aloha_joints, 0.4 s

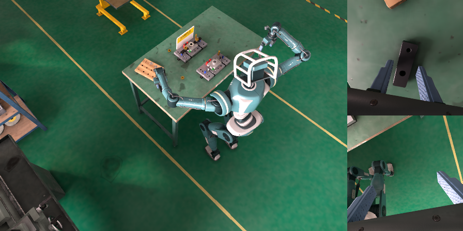R joints 40 101 -6 118 -64 115 -151, 269 -419 266, 0 0 -100, 0 -100 0, 110. L joints 87 54 -95 69 -89 83 1, 540 411 25, 0 0 -100, -25 -97 0, 42. Torso joints 324. Base. Camera -442 899 1668, 38 -24 -90, -53 -85 0
[1.525, 0.948, -1.653, 1.212, -1.553, 1.447, 0.013, 0.38, 0.702, 1.770, -0.104, 2.056, -1.116, 2.014, -2.634, 1.00, 0.324, 0.000, 0.000, 0.000]

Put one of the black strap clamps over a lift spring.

[1.506, 0.945, -1.656, 1.204, -1.557, 1.425, 0.009, 0.38, 0.701, 1.770, -0.104, 2.056, -1.116, 2.014, -2.634, 1.00, 0.324, 0.000, 0.000, 0.000]
